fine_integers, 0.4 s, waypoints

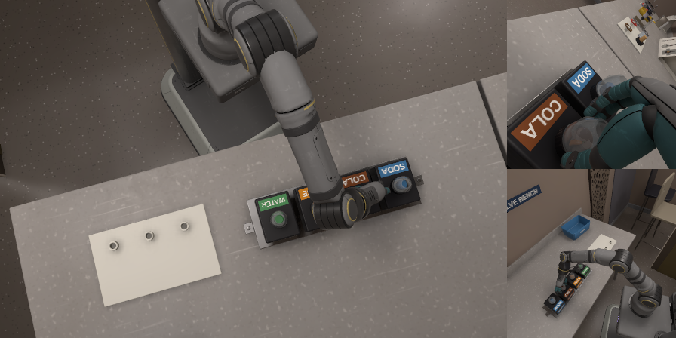R 545 46 90, 0 -1 -100, 24 97 -1, 43, tips 13 11 105, 18 67 105, 4 67 106. Base. Camera 484 -203 1094, -11 8 -99, 54 84 0
54517,4620,9008,-3785,-31186,80,4316,1317,1145,10472,1773,6717,10534,359,6725,10552,0,0,0

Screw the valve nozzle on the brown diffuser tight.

54506,4528,8923,1747,-31395,10,3003,1225,1561,10474,1771,5886,10535,361,5903,10549,-7,-8,0
